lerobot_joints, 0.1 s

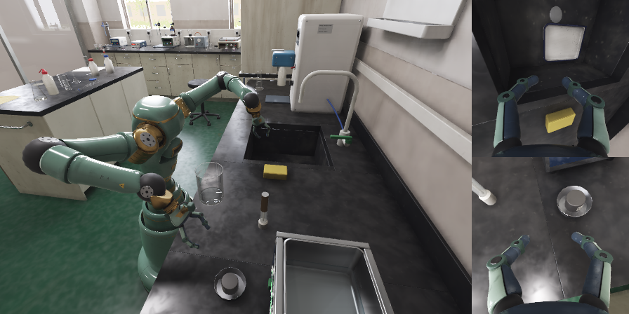R joints 51 123 -51 124 85 -32 122, 352 -424 905, 68 -12 -72, -18 -98 0, 47, tips 0 -29 96, 0 29 97. L joints 130 47 -115 109 -89 71 59, 465 156 890, 34 -1 -94, 94 -1 34, 26, tips 0 19 97, 0 -19 97. Torso joints 224. Camera 504 -771 1378, -15 82 -55, 99 17 -1
{"right_j1.pos": 51.0, "right_j2.pos": 123.3, "right_j3.pos": -51.5, "right_j4.pos": 124.2, "right_j5.pos": 85.3, "right_j6.pos": -31.9, "right_j7.pos": 122.0, "right_grip.pos": 57, "right_thumb_x.pos": 0.0, "right_thumb_y.pos": -29.0, "right_thumb_z.pos": 96.0, "right_index_x.pos": 0.0, "right_index_y.pos": 29.3, "right_index_z.pos": 96.5, "left_j1.pos": 129.9, "left_j2.pos": 47.2, "left_j3.pos": -114.9, "left_j4.pos": 108.9, "left_j5.pos": -88.8, "left_j6.pos": 71.0, "left_j7.pos": 59.5, "left_grip.pos": 32, "left_thumb_x.pos": 0.0, "left_thumb_y.pos": 18.6, "left_thumb_z.pos": 96.7, "left_index_x.pos": 0.0, "left_index_y.pos": -18.5, "left_index_z.pos": 97.1, "t1.pos": 224.0}

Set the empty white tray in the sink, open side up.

{"done": true}
